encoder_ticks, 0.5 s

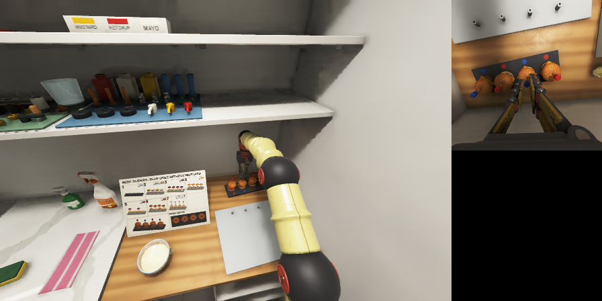R joints -4 37 17 56 0 71 0, 772 48 117, -3 -1 -100, -7 100 -1, 12. Torso joints 198. Base. Camera 69 189 807, 82 -3 -57, -4 -100 0
2005,2474,2242,2682,2042,2860,2049,12,198,0,0,2048

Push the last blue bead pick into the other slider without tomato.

2005,2483,2245,2679,2042,2850,2049,7,198,0,0,2048
